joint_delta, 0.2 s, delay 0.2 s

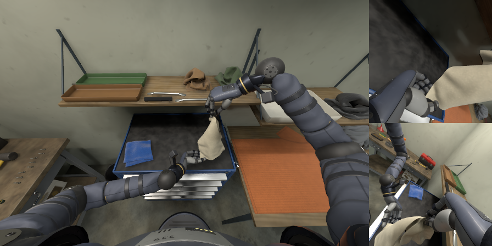R joints 60 43 -41 107 98 -81 -28, 482 -114 1302, 1 15 -99, 12 98 15, 0, tips 13 38 126, 21 50 125, 4 50 126, -13 46 122, -28 49 110. L joints 26 29 -79 110 159 41 -12, 416 -88 1064, 20 -96 -20, -84 -28 47, 28, tips 15 -25 124, 21 -68 125, 4 -66 125, -12 -67 121, -28 -68 109. Torso joints 940. Base. Head 0 49. Camera 129 0 1649, 66 0 -75, 0 -100 0

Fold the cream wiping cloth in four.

Rt504527489i499487495m501492497l500501500 L500500500500500500500486t500492500i500506500m500508500r500508500l500508500 E500500
